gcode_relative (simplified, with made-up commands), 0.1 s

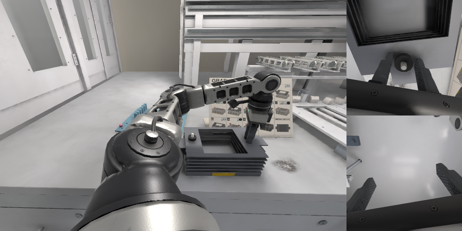R 160 -554 1023, 0 0 -100, 0 100 0, 110. L 441 447 937, 0 0 -100, 55 83 0, 40. Base. Head 77 28. Camera 61 89 1257, 20 86 -47, 97 -23 0

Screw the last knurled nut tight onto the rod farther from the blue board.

T2 G91 G1 X0.0 Y0.0 Z0.0 A0.0 B0.0 C13.2 S39.7
